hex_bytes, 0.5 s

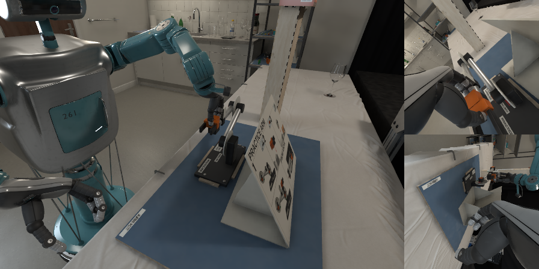R -219 347 222, 60 71 -38, 54 0 84, 55, tips 16 12 124, 21 82 125, 5 81 125. L 48 334 638, 0 100 -1, -40 -1 -91, 45, tips 15 -16 124, 21 -76 125, 4 -76 125. Base. Camera 558, 1 53 85, 100 -1 0

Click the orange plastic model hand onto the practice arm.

8008008008008008006CE8008008008008008008008008008028057D0816805806AFB800800800800800800800800800800800800
